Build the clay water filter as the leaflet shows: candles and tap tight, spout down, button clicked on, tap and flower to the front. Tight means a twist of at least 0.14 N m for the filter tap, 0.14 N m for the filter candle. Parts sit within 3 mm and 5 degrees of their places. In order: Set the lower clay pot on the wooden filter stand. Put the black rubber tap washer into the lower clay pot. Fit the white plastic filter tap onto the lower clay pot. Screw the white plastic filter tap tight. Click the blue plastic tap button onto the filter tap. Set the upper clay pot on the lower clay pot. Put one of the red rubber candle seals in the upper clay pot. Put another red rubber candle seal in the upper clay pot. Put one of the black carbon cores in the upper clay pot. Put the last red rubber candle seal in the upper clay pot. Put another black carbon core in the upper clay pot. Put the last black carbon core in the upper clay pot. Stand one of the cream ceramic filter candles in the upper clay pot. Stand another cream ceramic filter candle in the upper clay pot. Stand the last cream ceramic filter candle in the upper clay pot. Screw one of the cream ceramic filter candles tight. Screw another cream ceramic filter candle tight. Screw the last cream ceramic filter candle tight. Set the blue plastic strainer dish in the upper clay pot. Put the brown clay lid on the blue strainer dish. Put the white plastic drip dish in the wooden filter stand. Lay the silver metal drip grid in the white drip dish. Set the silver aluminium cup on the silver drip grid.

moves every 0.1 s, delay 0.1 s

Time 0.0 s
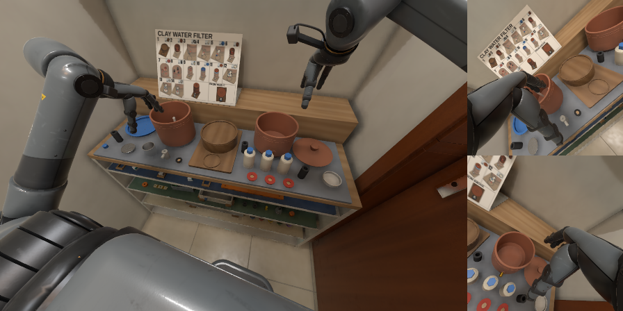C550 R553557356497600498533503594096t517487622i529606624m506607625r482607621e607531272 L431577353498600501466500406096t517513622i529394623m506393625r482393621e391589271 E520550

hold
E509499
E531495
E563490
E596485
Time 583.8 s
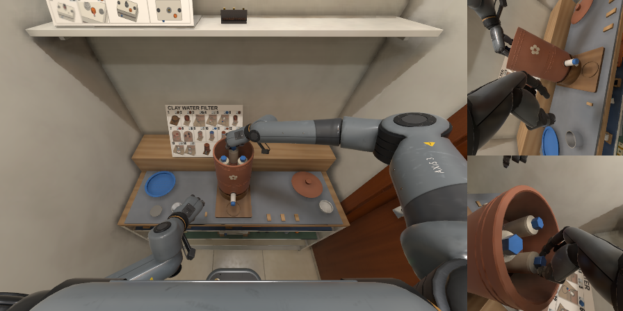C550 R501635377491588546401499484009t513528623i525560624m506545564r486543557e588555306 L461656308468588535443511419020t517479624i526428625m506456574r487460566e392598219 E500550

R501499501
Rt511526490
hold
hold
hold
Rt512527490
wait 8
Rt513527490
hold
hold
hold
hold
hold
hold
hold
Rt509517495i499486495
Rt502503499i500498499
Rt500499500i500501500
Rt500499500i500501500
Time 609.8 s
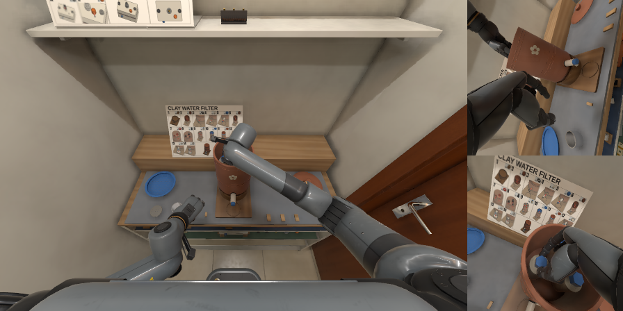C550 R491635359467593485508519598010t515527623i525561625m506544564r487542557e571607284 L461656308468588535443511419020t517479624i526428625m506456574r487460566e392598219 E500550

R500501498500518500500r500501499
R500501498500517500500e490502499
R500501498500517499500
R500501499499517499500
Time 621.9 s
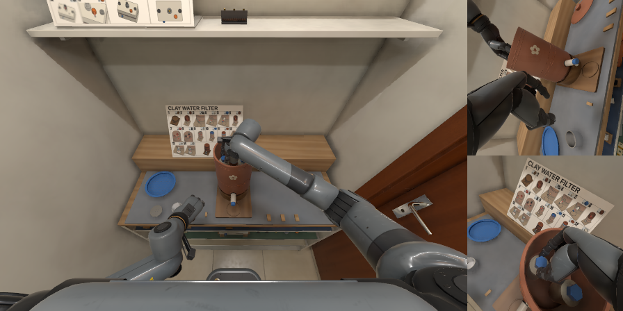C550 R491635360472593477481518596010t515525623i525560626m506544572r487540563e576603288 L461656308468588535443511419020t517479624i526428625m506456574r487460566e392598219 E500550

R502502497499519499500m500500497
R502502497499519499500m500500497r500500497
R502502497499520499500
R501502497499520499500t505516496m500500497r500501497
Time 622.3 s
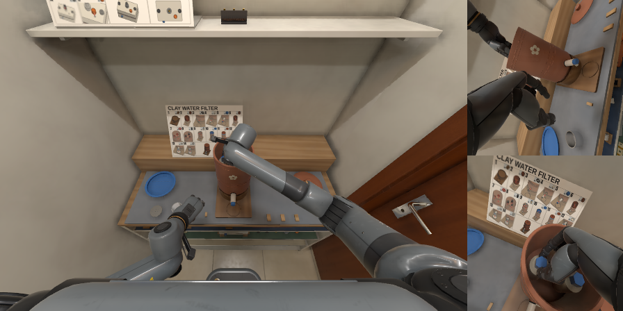C550 R491635360467593486510518598010t515525623i525560626m506544568r487540560e572606285 L461656308468588535443511419020t517479624i526428625m506456574r487460566e392598219 E500550

R501502497499519500500
R501502496499519500500e489504498
R500502496499519499500m500501497r500501498
R500502497499518499500
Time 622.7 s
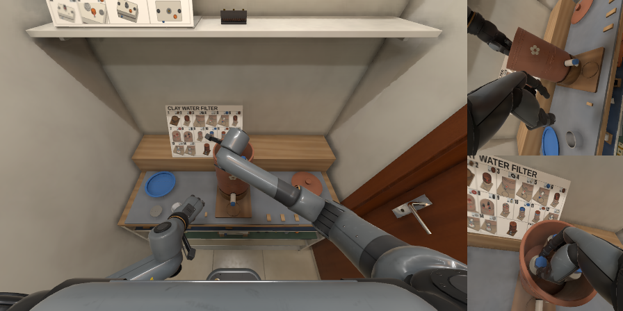C550 R491635359464593496538518591010t515525624i525560626m506544565r487541558e567608283 L461656308468588535443511419020t517479624i526428625m506456574r487460566e392598219 E500550

R500502497499515500500
R500502497499511500500
hold
R499502499499502500500
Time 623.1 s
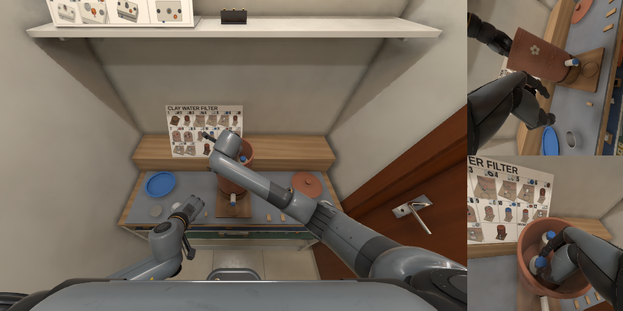C550 R491635359464593502552518583010t515525624i525559626m506545563r487542556e564609283 L461656308468588535443511419020t517479624i526428625m506456574r487460566e392598219 E500550

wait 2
Rt504513497i499485494r500501500
Rt501504499i499495498r500501500
Rt500499500i500501500r500499500
Rt500499500i500501500r500499500
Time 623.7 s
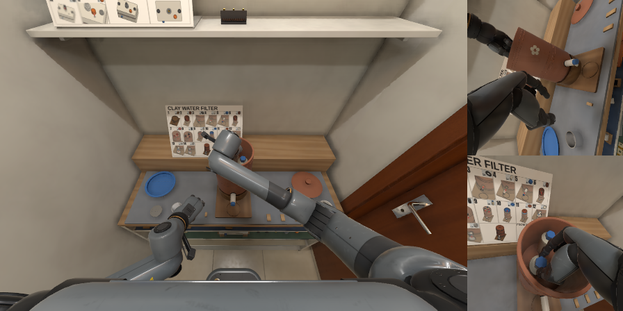C550 R491635359464593502553518583013t515523624i525561626m506545563r487542556e563609283 L461656308468588535443511419020t517479624i526428625m506456574r487460566e392598219 E500550

Rt500498500i500502500
R500502499t500498500i500502500
Rt501495500i501506499m500500502r500500502
R500502499499500500500t501495500i501512498m500499506r500499505
Rt501498500i501512498m500498507r500499507
Rt501501500i501506499m500499507r500498506
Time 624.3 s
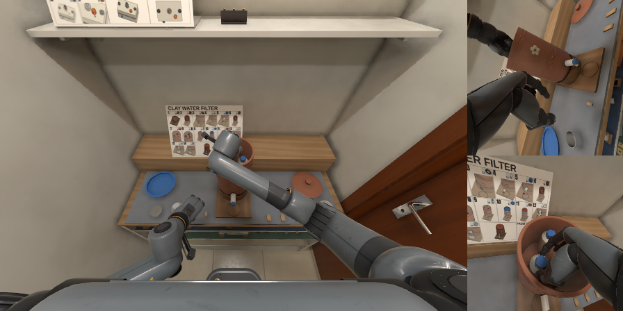C550 R491636359464593501553519583022t516519624i526571624m506544569r487541561e563610283 L461656308468588535443511419020t517479624i526428625m506456574r487460566e392598219 E500550

R499499500500499500500t501503500i500499500m500500506r500499505
R499499500500495500500i500496501
R500500501500490500500t501503500
R501500502500486500500t500502500r500501501
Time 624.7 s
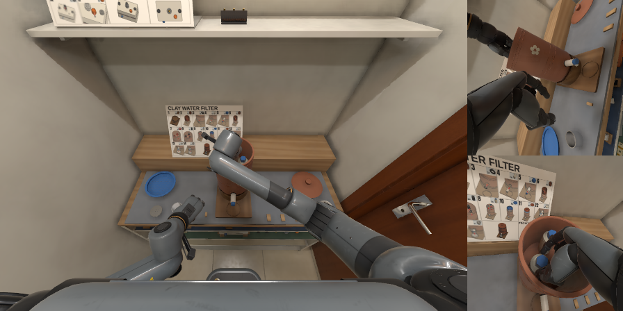C550 R491636359464593498546519587018t517522623i526570625m506543574r487540566e565609283 L461656308468588535443511419020t517479624i526428625m506456574r487460566e392598219 E500550

R501500502500483500500
R500499501500482500500r500500501e515494504
R500499501500482500500
R500500502500482501500
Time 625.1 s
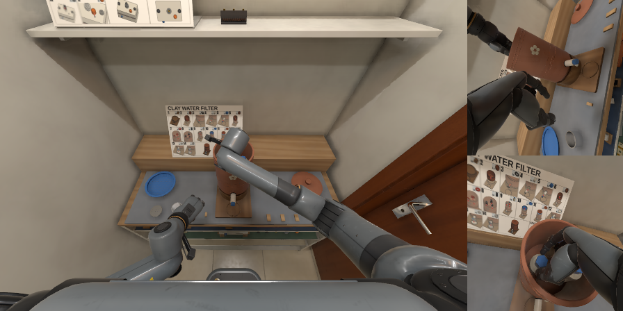C550 R491636359466594489522519596017t517523624i526569625m506544574r487540567e570607284 L461656308468588535443511419020t517479624i526428625m506456574r487460566e392598219 E500550

R500500502500482501500
R499499501500482500500
R499499502500482500500
R500500502500482501500
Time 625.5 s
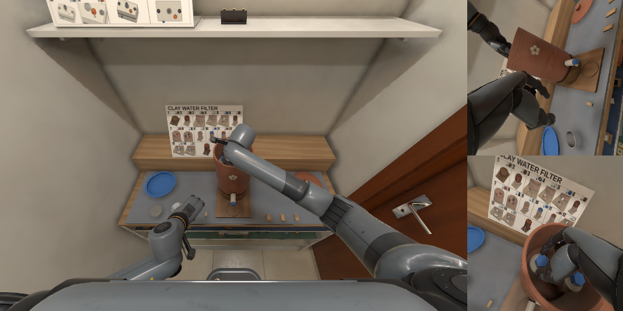C550 R491636359471593480494519598017t517523624i526569625m506544574r487540567e574604286 L461656308468588535443511419020t517479624i526428625m506456574r487460566e392598219 E500550

R500500502500482500500
R499500502500482500500
R499500501500482500500
R499499501500482500500
